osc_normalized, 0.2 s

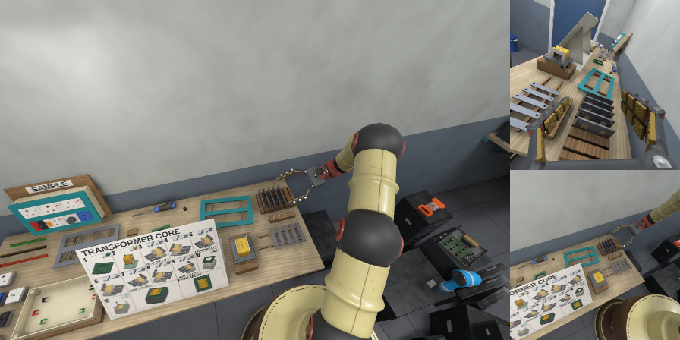R 569 -84 889, -4 93 -37, 90 19 40, 106. Base. Camera 55 169 1671, 64 -15 -75, -22 -97 0

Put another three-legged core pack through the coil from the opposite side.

[0.061, -0.052, -0.065, 0.130, 0.152, -0.048, -0.60, 0.000, 0.000, 0.000]
